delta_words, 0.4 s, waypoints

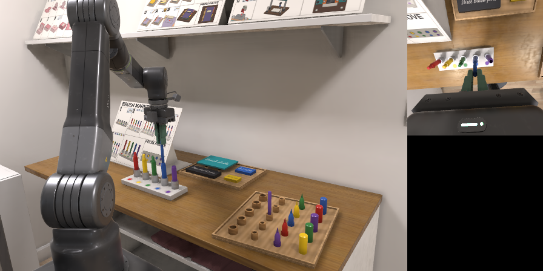R -167 334 1151, 0 100 0, 78 0 -62, 9. Base. Camera 529, -1 27 96, 100 4 0

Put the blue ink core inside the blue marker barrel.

R down 10 tipaway 0 close 2 B500500500
